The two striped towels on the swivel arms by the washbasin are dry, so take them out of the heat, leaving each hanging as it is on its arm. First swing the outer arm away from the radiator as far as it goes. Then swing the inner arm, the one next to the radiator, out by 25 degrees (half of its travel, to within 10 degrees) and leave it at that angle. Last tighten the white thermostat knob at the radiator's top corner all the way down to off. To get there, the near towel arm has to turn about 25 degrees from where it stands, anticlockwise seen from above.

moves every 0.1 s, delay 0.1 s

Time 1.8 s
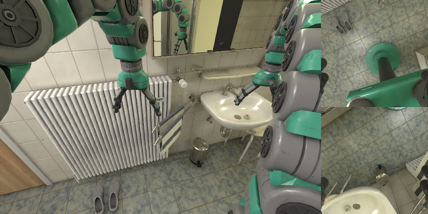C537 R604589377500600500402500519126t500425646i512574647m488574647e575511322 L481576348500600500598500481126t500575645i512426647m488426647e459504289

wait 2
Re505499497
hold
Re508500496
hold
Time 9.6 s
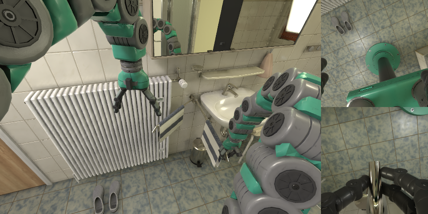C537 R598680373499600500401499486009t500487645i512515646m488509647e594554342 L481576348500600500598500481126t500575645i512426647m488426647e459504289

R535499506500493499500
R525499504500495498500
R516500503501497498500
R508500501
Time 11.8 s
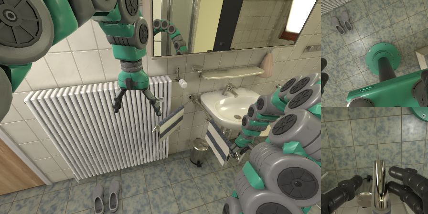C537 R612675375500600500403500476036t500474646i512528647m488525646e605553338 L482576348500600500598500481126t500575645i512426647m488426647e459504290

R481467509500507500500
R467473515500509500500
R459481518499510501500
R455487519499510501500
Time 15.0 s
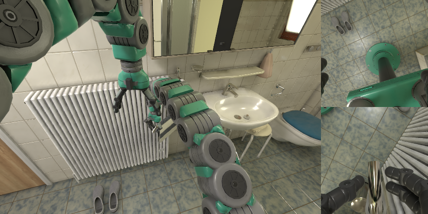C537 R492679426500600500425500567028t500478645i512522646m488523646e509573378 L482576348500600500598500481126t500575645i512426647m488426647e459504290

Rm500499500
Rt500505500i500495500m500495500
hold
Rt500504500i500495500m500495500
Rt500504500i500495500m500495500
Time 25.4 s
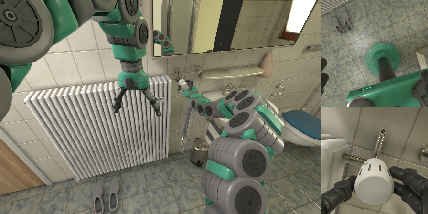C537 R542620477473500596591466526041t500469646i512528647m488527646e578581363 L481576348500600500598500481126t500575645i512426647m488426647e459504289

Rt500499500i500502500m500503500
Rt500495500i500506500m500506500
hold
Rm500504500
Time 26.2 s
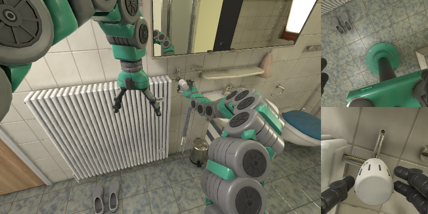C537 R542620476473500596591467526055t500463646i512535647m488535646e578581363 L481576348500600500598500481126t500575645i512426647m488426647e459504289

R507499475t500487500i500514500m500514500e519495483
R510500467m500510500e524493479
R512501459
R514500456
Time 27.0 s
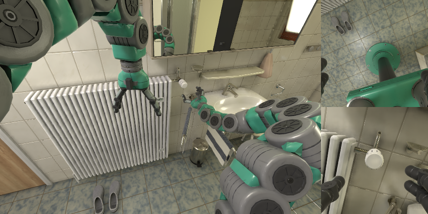C537 R550620447474500597591467525084t500449646i512550647m488550647e597579343 L481576348500600500598500481126t500575645i512426647m488426647e459504290

R503501489e512507488
hold
hold
hold
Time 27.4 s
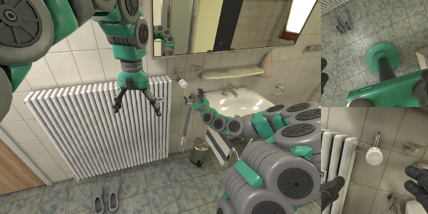C537 R552620443473500596591467525084t500449646i512550647m488550647e602580338 L481576348500600500598500481126t500575645i512426647m488426647e459504290

hold
hold
hold
hold
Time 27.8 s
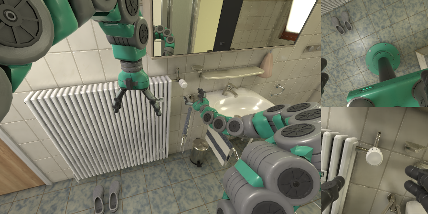C537 R552620443473500596591467525084t500449646i512550647m488550647e602580338 L481576348500600500598500481126t500575645i512426647m488426647e459504289

hold
hold
hold
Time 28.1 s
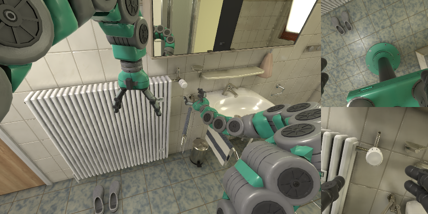C537 R552620443473500596591467525084t500449646i512550647m488550647e602580338 L481576348500600500598500481126t500575645i512426647m488426647e459504289

hold
hold
hold
hold
hold
hold
hold
hold
R500500500
done
